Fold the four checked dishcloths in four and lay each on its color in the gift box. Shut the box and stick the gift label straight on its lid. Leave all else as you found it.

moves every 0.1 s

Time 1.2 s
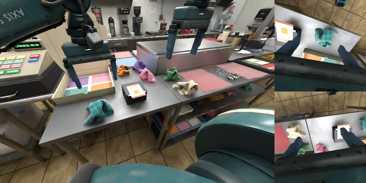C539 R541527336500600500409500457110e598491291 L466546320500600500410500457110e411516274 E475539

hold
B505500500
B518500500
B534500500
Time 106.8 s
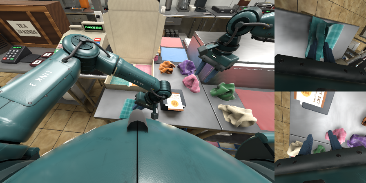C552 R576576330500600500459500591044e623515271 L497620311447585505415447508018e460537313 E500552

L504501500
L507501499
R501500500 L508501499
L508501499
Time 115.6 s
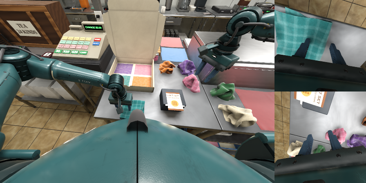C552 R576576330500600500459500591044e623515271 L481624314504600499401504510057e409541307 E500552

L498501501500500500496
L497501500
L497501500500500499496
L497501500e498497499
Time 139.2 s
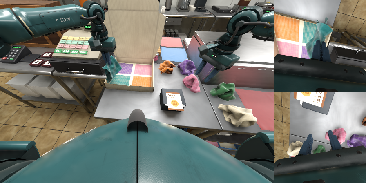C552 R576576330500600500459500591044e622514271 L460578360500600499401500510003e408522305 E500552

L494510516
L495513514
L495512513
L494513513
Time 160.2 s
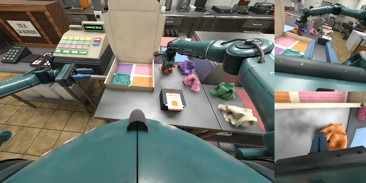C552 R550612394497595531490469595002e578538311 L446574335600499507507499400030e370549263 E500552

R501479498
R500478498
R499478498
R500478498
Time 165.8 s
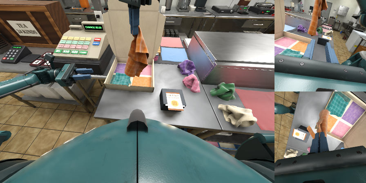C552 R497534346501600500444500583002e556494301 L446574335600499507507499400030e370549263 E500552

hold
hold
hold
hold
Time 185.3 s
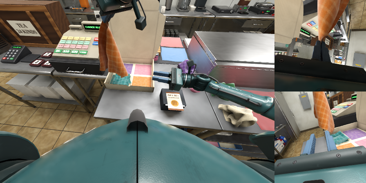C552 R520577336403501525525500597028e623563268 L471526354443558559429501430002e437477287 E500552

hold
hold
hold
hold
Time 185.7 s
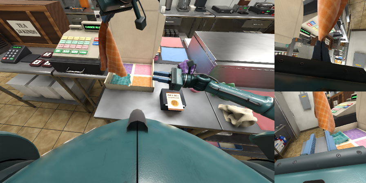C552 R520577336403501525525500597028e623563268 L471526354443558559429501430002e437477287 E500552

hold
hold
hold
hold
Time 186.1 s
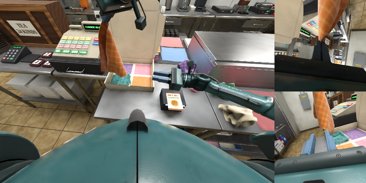C552 R520577336403501525525500597028e623563268 L471526354443558559429501430002e437477287 E500552

hold
hold
hold
hold
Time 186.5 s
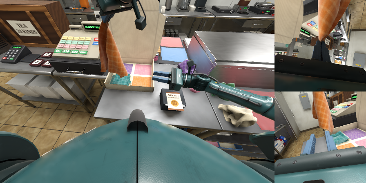C552 R520577336403501525525500597028e623563268 L471526354443558559429501430002e437477287 E500552

hold
hold
L500501498499495497500
L501501496498489494500
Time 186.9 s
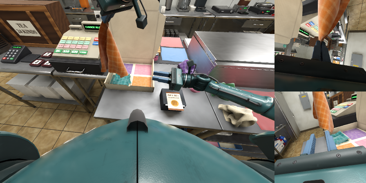C552 R520577336403501525525500597028e623563268 L471526354442560555432502426002e438478287 E500552

L501501495498487492500
L501501495498487492500
L502502495498487492500
L502502495498486492500
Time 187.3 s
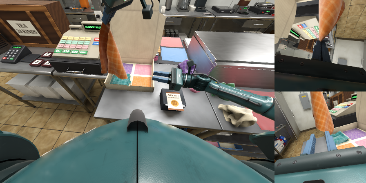C552 R520577336403501525525500597028e623563268 L472527352441569541449507414002e440479289 E500552

L502502495498486492500
L502502495498487492500
L501502495498487492500
L502501495498486492500
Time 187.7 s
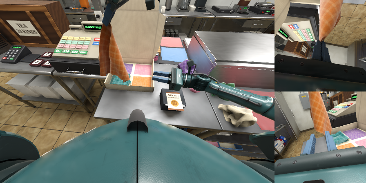C552 R520577336403501525525500597028e623563268 L472527349443577526469509405002e442481291 E500552

L502501495497486492500
L503501495497487492500
L503501496498487492500
L502502495498487492500
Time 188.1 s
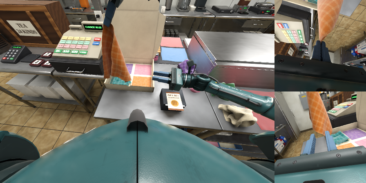C552 R520577336403501525525500597028e623563268 L473528347449585512489508401002e443483293 E500552

L502502495498487492500
L503501495498486492500
L504501496497486492500
L504501496497487492500
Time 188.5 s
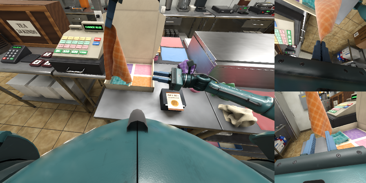C552 R520577336403501525525500597028e622563268 L475529345458591499511504401002e442485295 E500552

L503501496498487492500e497501501
L503501496498486492500e496500500
L501501496499486495500
L499502496500486498500
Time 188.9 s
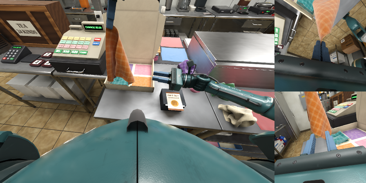C552 R520578336403501525525500597028e622563268 L475529343468594490531500405002e441486296 E500552

L498502496500486500500
L498502496500486500500
L498502496500486500500
L498502496500485500500
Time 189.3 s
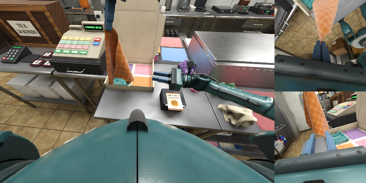C552 R520578336403501525525500597028e622564268 L474530342471594483551501414002e440486296 E500552

L498502495500485500500
L498502495500486500500
L498501496500486500500
L498501496500486500500
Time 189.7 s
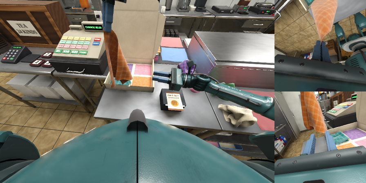C552 R520578336403501525525500597028e622563268 L473531340475594477568501427002e438487296 E500552

L499502496500486500500
L499502496500485500500
L499502496500485500500
L498502496500486500500
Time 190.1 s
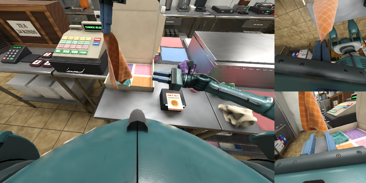C552 R520578336403501525525500597028e622563268 L473532338481594473583501444002e436487296 E500552

L498502496500486500500e496497497
L499502496500485500500
L500501497500485500500
L499501498500485500500
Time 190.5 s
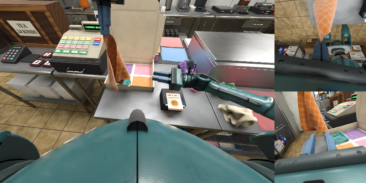C552 R520578336403501525525500597028e622563268 L472532336487594469593501463002e433486295 E500552

L499501498500484500500
L500501497500484500500
L501501497500484500500
L500501498500484500500
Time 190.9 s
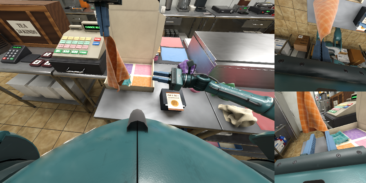C552 R520578336403501525525500597028e622563268 L472533335495594467599501487002e431485294 E500552

L500501498500484500500
L500501498500484499500
L500501498500484500500e494495494
L500501498500485500500
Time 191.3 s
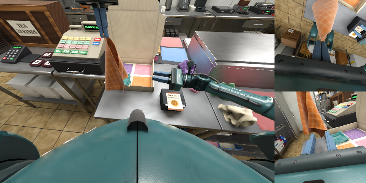C552 R520578336403501525525500597028e623564268 L472534334503594467599501511002e428484292 E500552

L501500498500491500500
hold
hold
hold
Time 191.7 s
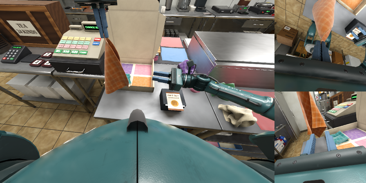C552 R520578336403501525525500597028e622564268 L472534334505594467599500516002e426483291 E500552

hold
hold
hold
hold
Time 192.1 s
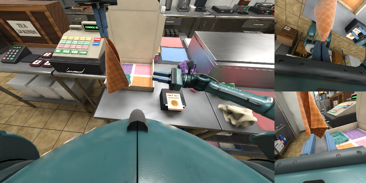C552 R520578336403501525525500597028e622564268 L472534334505594467599500516002e427483291 E500552

hold
hold
hold
hold
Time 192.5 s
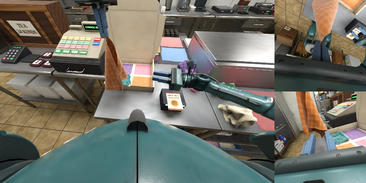C552 R520578336403501525525500597028e622564268 L473534334505594467599500516002e427483291 E500552

hold
hold
L500500500500499500500
hold
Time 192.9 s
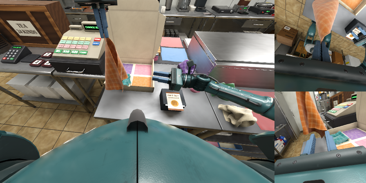C552 R520578336403501525525500597028e622564268 L473534334505594467599501517002e427483291 E500552

hold
hold
hold
hold
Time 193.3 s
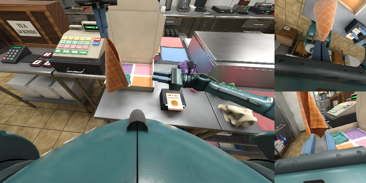C552 R520578336403501525525500597028e622564268 L473534334505594467599501517002e426483291 E500552

hold
hold
hold
hold
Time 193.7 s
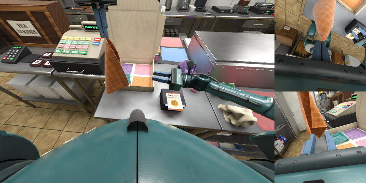C552 R520578336403501525525500597028e622564268 L473534334505594467599500517002e426483291 E500552

hold
hold
hold
hold
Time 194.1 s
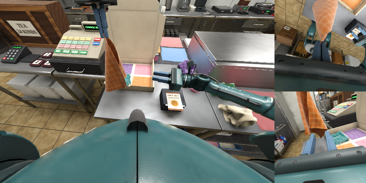C552 R520578336403501525525500597028e622564268 L473534334505594467599500517002e426483291 E500552

hold
hold
hold
hold
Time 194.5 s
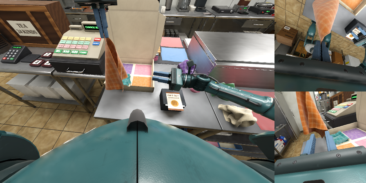C552 R520578336403501525525500597028e622564268 L473534334505594467599500517002e426483291 E500552

hold
hold
hold
hold
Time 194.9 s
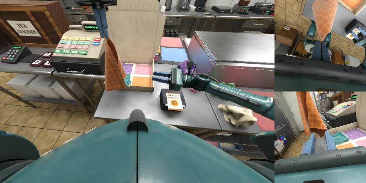C552 R520578336403501525525500597028e622564268 L473534334505594467599500517002e426483291 E500552

hold
hold
hold
hold
